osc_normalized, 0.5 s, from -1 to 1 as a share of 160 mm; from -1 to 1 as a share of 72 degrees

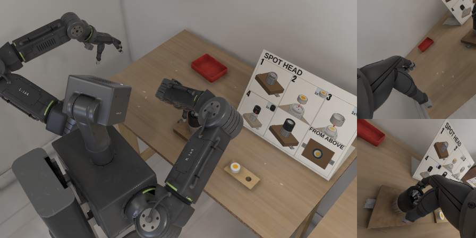R 461 119 105, 0 0 -100, 94 -34 0, 75, tips 13 -4 105, 20 83 105, 6 83 105, -9 33 56, -18 33 50. L 329 461 247, 0 0 -100, -100 0 0, 81, tips 13 10 103, 18 -89 104, 3 -90 105, -11 -90 102, -24 -88 86. Base. Camera -114 -587 1156, 37 53 -76, 78 -62 -5

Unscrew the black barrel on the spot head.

[0.000, 0.000, 0.000, 0.000, 0.000, 0.000, -0.43, 0.001, 0.034, 0.001, 0.000, -0.052, 0.000, 0.000, -0.051, 0.000, 0.000, 0.000, 0.000, 0.000, 0.000, 0.000, 0.000, 0.000, 0.000, 0.000, 0.000, 0.000, -1.00, 0.000, 0.000, 0.000, 0.000, 0.000, 0.000, 0.000, 0.000, 0.000, 0.000, 0.000, 0.000, 0.000, 0.000, 0.000, 0.000, 0.000, 0.000]
